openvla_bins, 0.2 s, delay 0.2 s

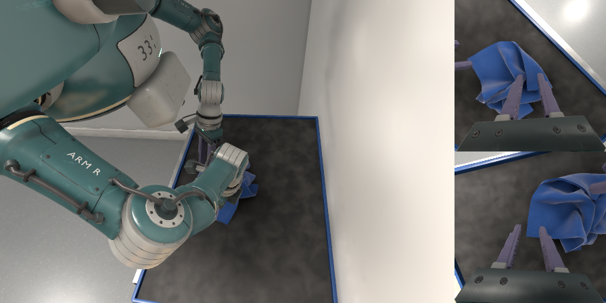R -24 151 687, -13 58 80, 46 -68 57, 37. L -65 34 784, -11 78 61, -62 -54 58, 29. Camera 1620, -10 -68 -73

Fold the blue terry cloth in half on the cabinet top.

128 130 130 127 129 129 107 128 130 130 128 128 128 91
